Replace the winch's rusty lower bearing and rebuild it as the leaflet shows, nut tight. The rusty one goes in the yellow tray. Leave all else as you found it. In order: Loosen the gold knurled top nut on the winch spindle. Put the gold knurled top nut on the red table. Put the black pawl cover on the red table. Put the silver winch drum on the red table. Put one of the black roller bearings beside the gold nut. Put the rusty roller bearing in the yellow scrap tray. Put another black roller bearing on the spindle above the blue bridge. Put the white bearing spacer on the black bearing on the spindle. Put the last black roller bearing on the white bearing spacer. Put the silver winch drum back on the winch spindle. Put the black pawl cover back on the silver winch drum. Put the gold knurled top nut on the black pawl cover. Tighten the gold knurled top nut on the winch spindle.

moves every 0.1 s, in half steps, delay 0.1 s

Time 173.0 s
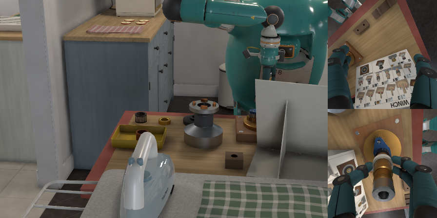C520 R582612597500600500532500595034t500473645i512525647m488524646e510549617 L658574582500600500569500428126t500575645i512426647m488426647e717538622

R499510502e503500500
R500510500e503496500
R498510499t500509498i500492498m500494499
R498510499
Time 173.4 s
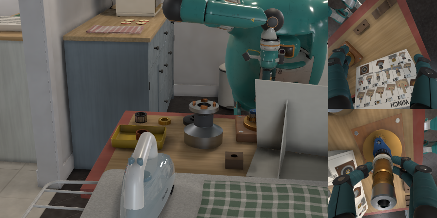C520 R582614597500600500532500595034t500473645i512525646m488524646e511549617 L658574582500600500569500428126t500575645i512426647m488426647e717538622

R500510500
R500510500t500510497m500493498
R500508500
hold
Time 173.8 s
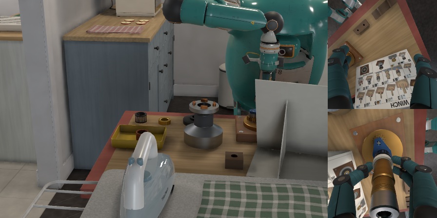C520 R582617597500600500532500595034t500474645i512525646m488524646e511550617 L658574582500600500569500428126t500575645i512426647m488426647e717538622

R500502500i500491498
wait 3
Rt500505499i500495499m500497499
Rt500501500i500499500m500499500
Rt500498500i500501500m500501500
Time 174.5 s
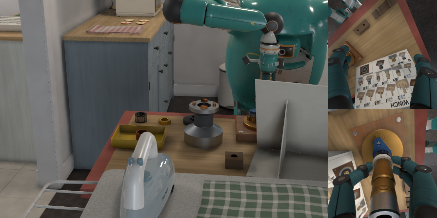C520 R582617597500600500532500595034t500474645i512525647m488524646e511550616 L658574582500600500569500428126t500575645i512426647m488426647e717538622

Rt500497500i500503500m500503500
Rt500497500i500504500m500504500
Rt500493500i500508500m500509500
Rt500492500i500508500m500509500
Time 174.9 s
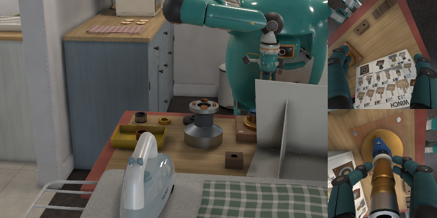C520 R582617597500600500532500595040t500470645i512528647m488527646e511550616 L658574582500600500569500428126t500575645i512426647m488426647e717538622

hold
hold
hold
hold
